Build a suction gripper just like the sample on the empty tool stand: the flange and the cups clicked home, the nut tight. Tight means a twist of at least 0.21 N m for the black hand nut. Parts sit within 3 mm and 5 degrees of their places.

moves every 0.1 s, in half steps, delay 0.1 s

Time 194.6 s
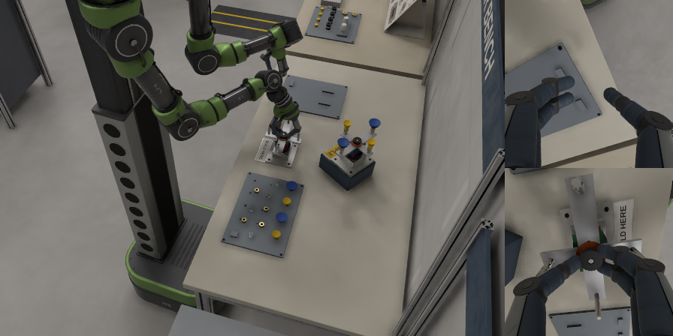C549 R529814560500600500406500535017t500483644i512518646m488516646e444750514 L524812646500600500435500576036t500527645i512474647m488474646e457755597

R496526498t500525488i500476490m500478491
R498532498t500528485i500474489m500476489
R498532496t500531483m500475489
R498534496m500476489
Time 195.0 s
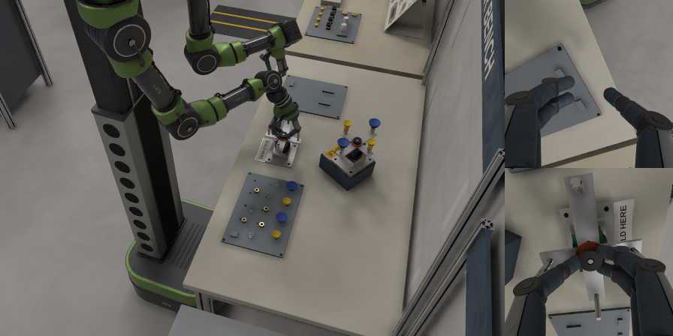C549 R529814561500600501406500535016t500483644i512518645m488515645e445750515 L524812646500600500435500576036t500527645i512474647m488474646e457755597

R498534496i500475490
hold
R498528496
R498520496
R496512496
R496504496
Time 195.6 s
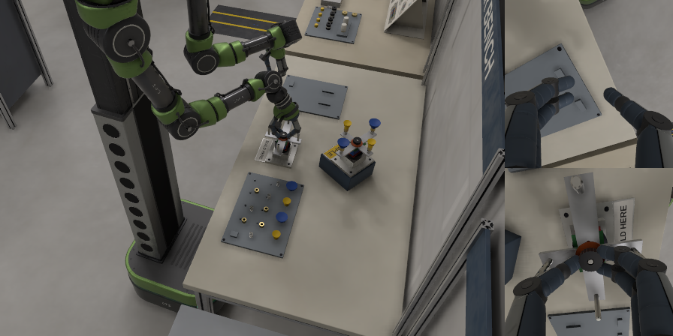C549 R529814561500600501406500535016t500483644i512518644m488515644e445750515 L524812646500600500435500576036t500527645i512474647m488474646e457755597

R496500496
R496498496
R496498498
R496498498
